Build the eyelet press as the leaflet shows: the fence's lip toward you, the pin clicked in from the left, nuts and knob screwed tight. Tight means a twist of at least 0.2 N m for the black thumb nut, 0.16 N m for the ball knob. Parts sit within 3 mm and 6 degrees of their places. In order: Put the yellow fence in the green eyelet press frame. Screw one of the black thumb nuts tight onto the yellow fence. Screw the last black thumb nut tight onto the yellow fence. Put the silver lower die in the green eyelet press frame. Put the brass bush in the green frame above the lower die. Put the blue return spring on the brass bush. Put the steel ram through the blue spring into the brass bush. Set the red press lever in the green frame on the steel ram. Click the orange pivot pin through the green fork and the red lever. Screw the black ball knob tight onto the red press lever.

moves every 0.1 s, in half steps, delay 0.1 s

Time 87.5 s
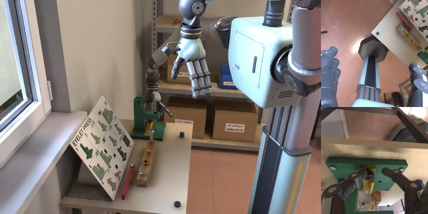C528 R492724645501590457600501503026t500477645i523602630m500521646r477602630e541599664 L522601480500600500450500587126t500576645i523426647m500426647r477426647e579520428

R481498493500494500500t500500499m500503500
R483496490500482500500
R493496490500474500500t500496500
R498498486500470500500t500496501
R500498485500468500500
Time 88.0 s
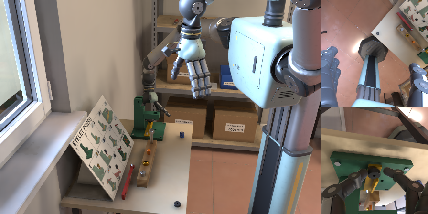C528 R488724643507590458598500518030t500477644i523602630m500524646r477602630e534602660 L522601480500600500450500587126t500576645i523426647m500426647r477426647e579520428

R500498485500470500500e467504478
R501496489500476500500e474502482
Re485500490
R503498497500496500500
hold
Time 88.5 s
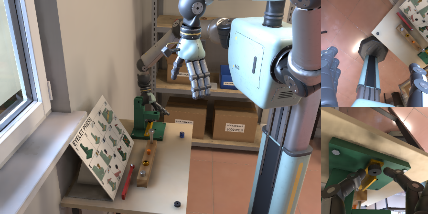C528 R488724641516590460593501537032t500475645i523602630m500524646r477602630e529602657 L522601479500600500450500587126t500576645i523426647m500426647r477426647e579520428

R502498499
Rt500502500m500498500
Rt500504500m500495500
hold
Rt500504500m500495500
Rt500504500m500495500
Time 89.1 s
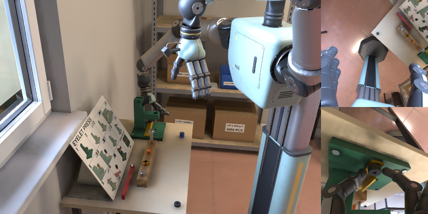C528 R488724641516590460593501538025t500478645i523602630m500520647r477602630e529602657 L522601480500600500450500587126t500576645i523426647m500426647r477426647e579520428

Rt500504500m500501500
Rt500505498m500491497
Rt500515494i500496503m500476489r500496503
Rt500523489i500494505m500463480r500494505
Rt500525488i500494505m500462478r500494505
Rt500525488i500494505r500494505
R503496497500504500500t500519492i500494505m500471486r500494505
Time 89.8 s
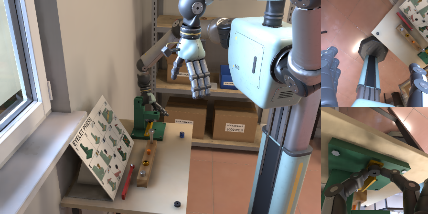C528 R488724641516590460593501538019t500481644i523596635m500517646r477596635e529602657 L522601480500600500450500587126t500576645i523426647m500426647r477426647e579520428

R503496497500516500500t500513495i500493505m500479492r500493505
R506498498500528500500t500512496i500493504m500481493r500493504
R506498498501536502500t500511496i500494504m500482493r500494504
R506498498501538502500t500514495i500494503m500478491r500494503
R506498498500538500500i500493504r500493504
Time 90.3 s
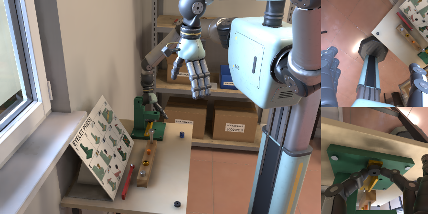C528 R488724641505590457599501513020t500480644i523587641m500517646r477587641e536601662 L522601480500600500450500587126t500576645i523426647m500426647r477426647e579520428

R506498498500538500500t500515494i500496502m500477490r500496502
R506500498500540500500t500518493i500496502m500474488r500496502
R506498498500538500500t500521491i500497501m500470485r500497501
R506498500500536500500t500523489m500467482
R506500498500532500500t500526488i500497501m500464480r500497501
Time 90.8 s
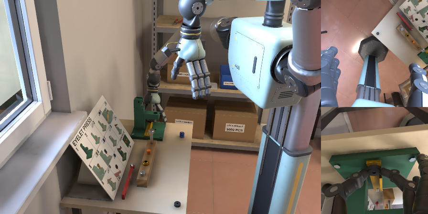C528 R489724641490590458597500477019t500480644i523580644m500517645r477580644e544598666 L522601480500600500450500587126t500576645i523426647m500426647r477426647e579520428

R504498499501518502500t500526487i500497501r500497501
Rr500498501
R504498499500502500500i500498501
hold
hold
